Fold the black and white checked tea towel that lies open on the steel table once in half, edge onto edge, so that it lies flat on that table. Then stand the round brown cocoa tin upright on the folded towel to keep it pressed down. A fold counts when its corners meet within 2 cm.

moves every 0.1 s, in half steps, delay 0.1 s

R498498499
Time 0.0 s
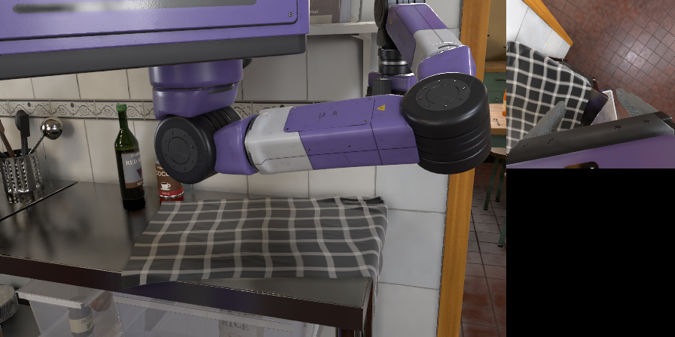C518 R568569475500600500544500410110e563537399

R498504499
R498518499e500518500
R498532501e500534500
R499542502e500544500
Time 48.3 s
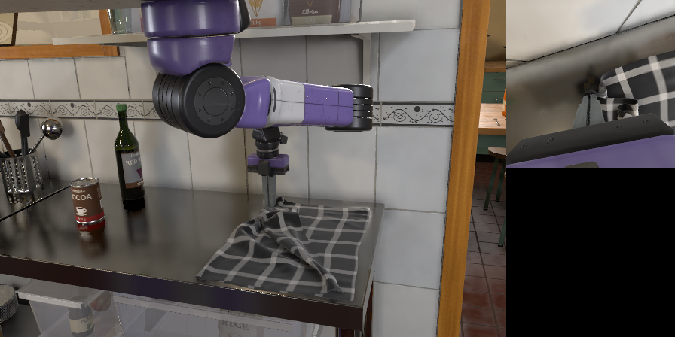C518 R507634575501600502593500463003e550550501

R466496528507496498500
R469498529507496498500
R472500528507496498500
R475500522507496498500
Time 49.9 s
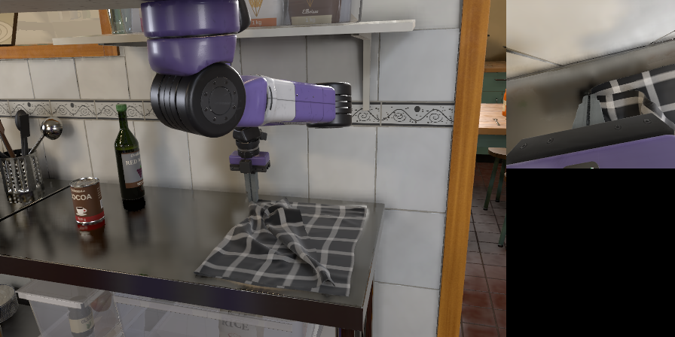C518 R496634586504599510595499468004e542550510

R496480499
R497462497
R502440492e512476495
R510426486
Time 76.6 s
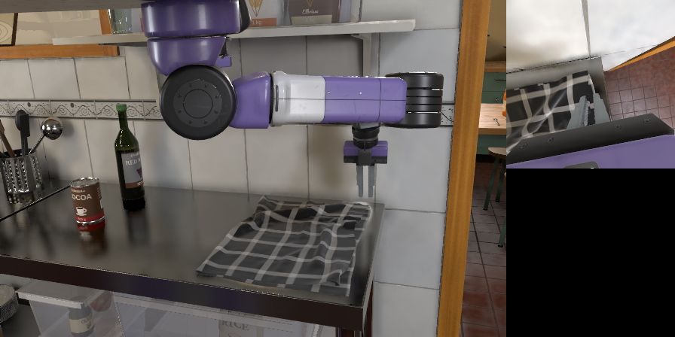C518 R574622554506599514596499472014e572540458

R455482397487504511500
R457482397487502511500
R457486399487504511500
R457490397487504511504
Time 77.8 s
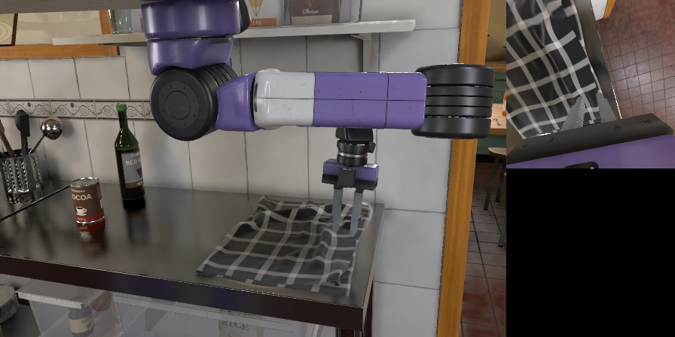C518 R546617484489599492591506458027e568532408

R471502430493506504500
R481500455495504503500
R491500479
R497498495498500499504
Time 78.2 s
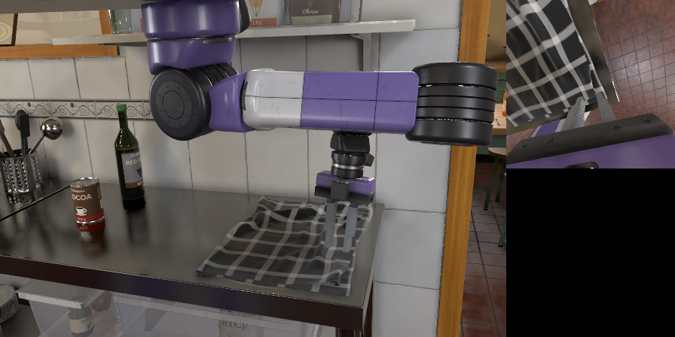C518 R540618470487598488589506454027e562531396

hold
hold
R498498499499500502497
hold
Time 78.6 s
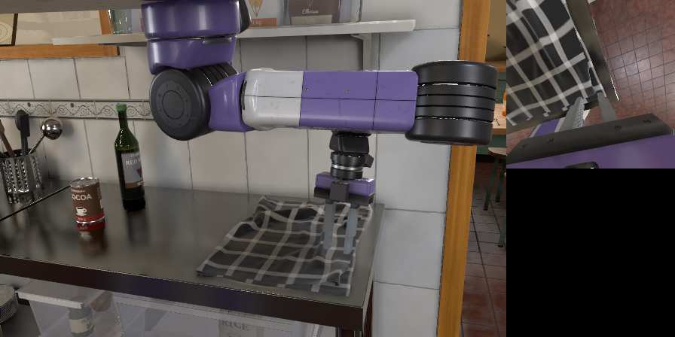C518 R539618468487598487589506454031e562531395

hold
hold
hold
R498498501
R497498503
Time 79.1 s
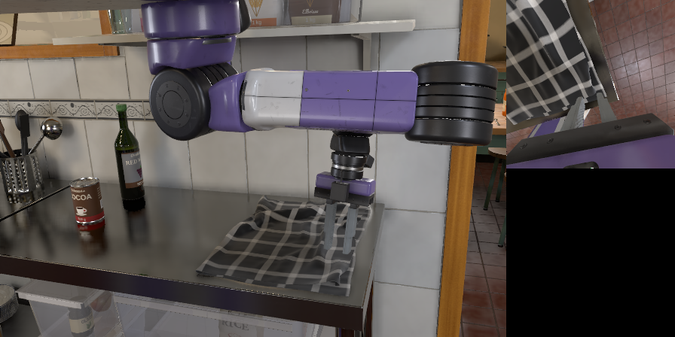C518 R539618468486598487589506454028e562531395

hold
hold
hold
R499510498501498496500
R497526495503496490500
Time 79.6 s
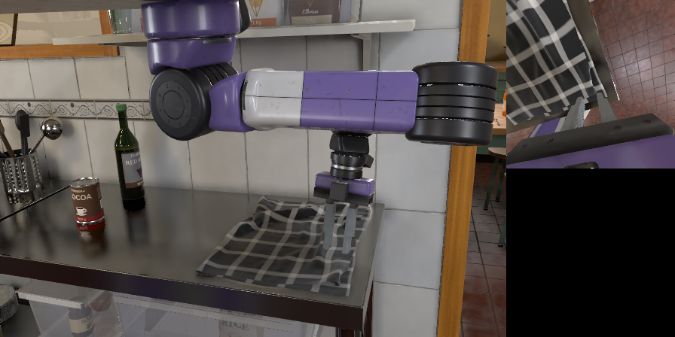C518 R539618468487598487589506454028e562531396

R494546490503492488500
R495560488504492486500
R496552491503494490500e494540492
R497536495
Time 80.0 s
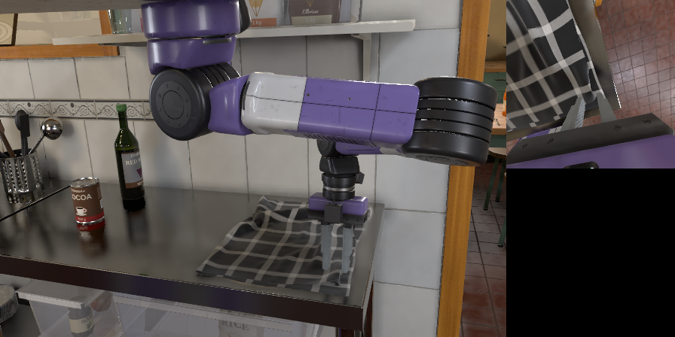C518 R538629466496599489591499459028e562536395

R499526498
R500518500500500500491
R499508502
R499500502500500500481
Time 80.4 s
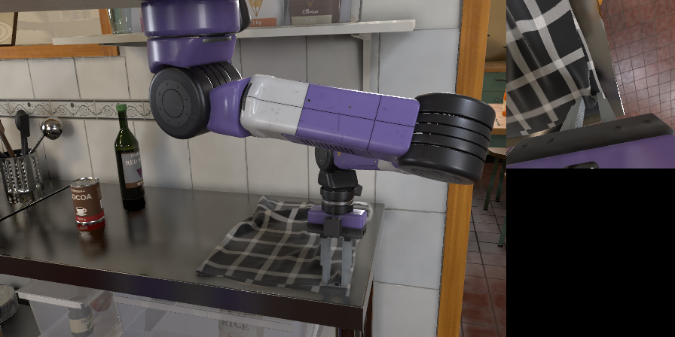C518 R538635466496599489592499460028e561542395

hold
R500496500501500498495
R500498500501500498495
R500500500
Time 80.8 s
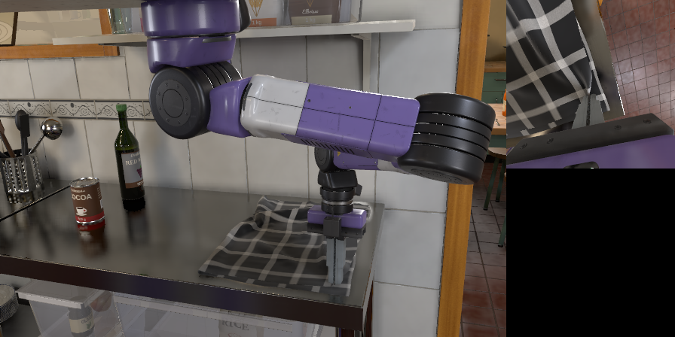C518 R538635466497599489592499460003e561542395

hold
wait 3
R496486499
R493470494
R490466483499496504500
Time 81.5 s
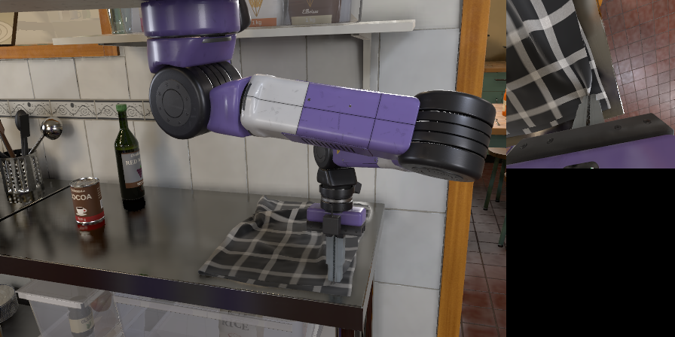C518 R538633466497599489592499460003e561541395

R486470474498492508500
R486484474498490508500
R492496477498490506500
R495500486499494504500
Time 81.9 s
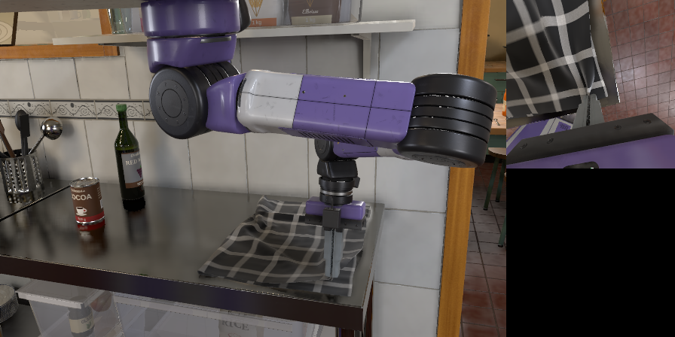C518 R536628461493599488593502465003e559535391

hold
hold
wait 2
R500508500
R502518499499498498500
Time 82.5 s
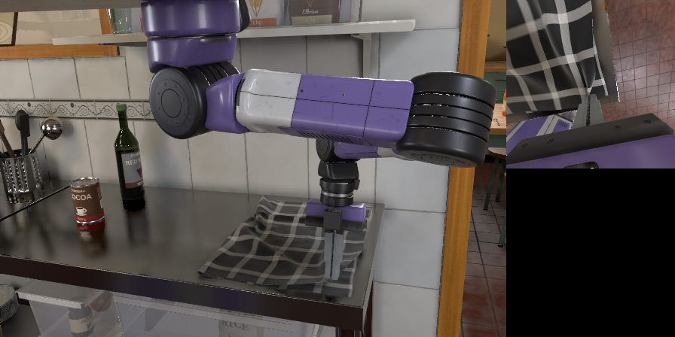C518 R535628460492599487594503467003e559534390

R504520499
R502520501499500498513e501522502
R500512500
R500504500500500500519
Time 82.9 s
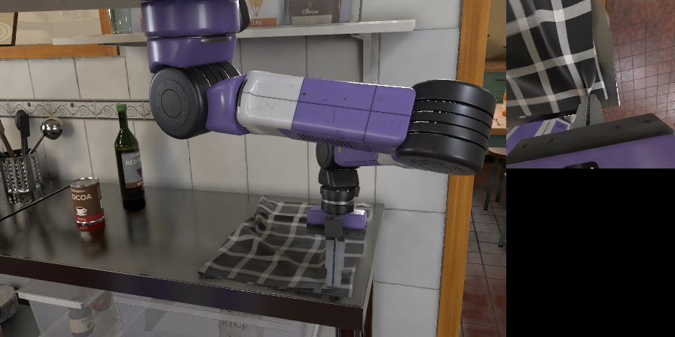C518 R536632460493599486595502468003e559538391

R500498500
R498496499
hold
hold
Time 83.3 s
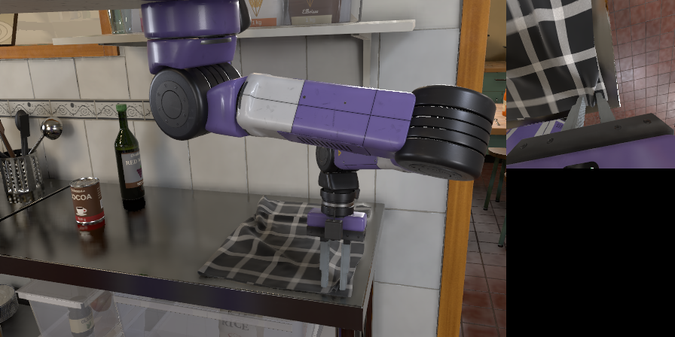C518 R536634460493599486595502468026e559538390

hold
R500498500502500499486
R501498502504500499474
R502498501504500501500
R501498498504500501500
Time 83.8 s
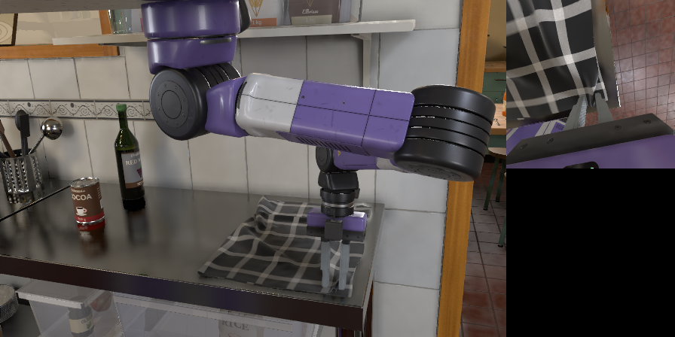C518 R536633460494599488595502468011e558538389

hold
R499498502502500501500
hold
hold
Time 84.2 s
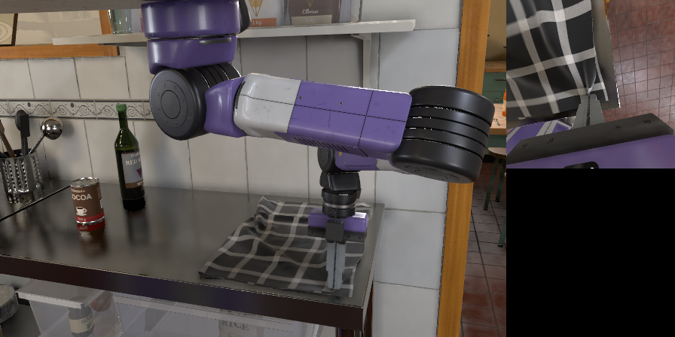C518 R537633460493599490595503468002e557538387

hold
R489500501503500505500
R481500503508502510500
R480502505511502511500
R482502505512500509500
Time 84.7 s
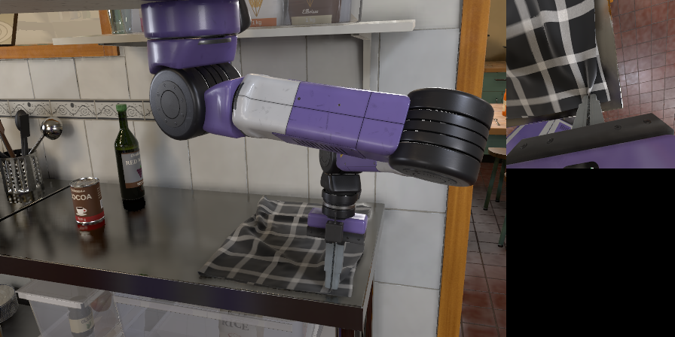C518 R535634460491599492594506468002e556539385

R489502503
R495502503
R507502498497500497500
R516502494492500490500
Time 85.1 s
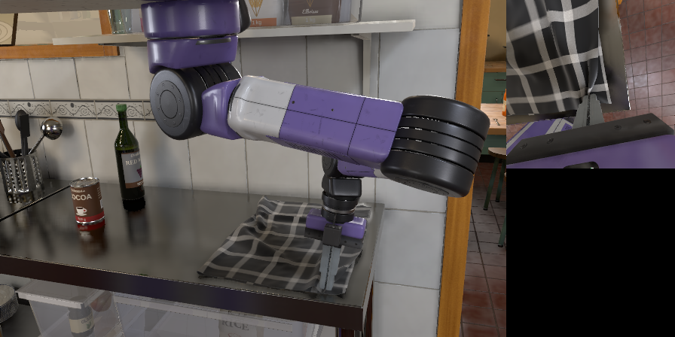C518 R533634461485599498594513468002e553540382

R523502492492500485500
R523502492492500485500
R518504495492500490500
R511506497497500497514
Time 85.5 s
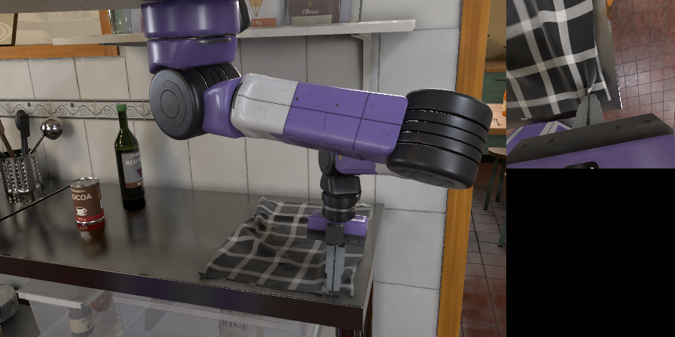C518 R536635460492600494594505468002e555539385

R507506496498500499507
R510506494499500498514
R507502498
R507498498500500500513
